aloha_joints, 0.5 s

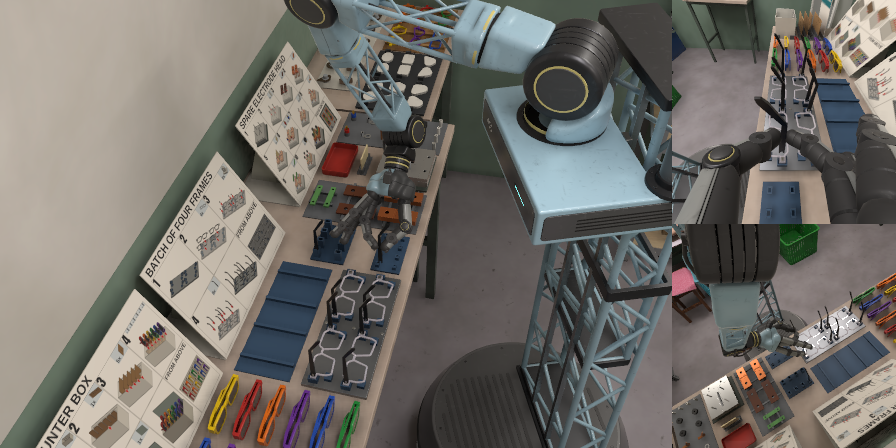R joints 33 79 -21 120 -96 -73 67, 387 -140 146, 34 75 -56, 91 -41 0, 3, tips 0 -15 175, 30 105 172, 0 11 178, -30 95 176. Torso joints 850. Camera 528 1028 1390, -2 -71 -71, -99 10 -7
[0.579, 1.379, -0.361, 2.089, -1.679, -1.270, 1.172, 0.02, 0.000, -0.015, 0.175, 0.030, 0.105, 0.172, 0.000, 0.011, 0.178, -0.030, 0.095, 0.176, 0.850]

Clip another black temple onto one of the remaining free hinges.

[0.585, 1.445, -0.338, 2.030, -1.650, -1.254, 1.165, 0.00, 0.000, -0.006, 0.171, 0.030, 0.107, 0.171, 0.000, -0.006, 0.171, -0.030, 0.095, 0.176, 0.850]
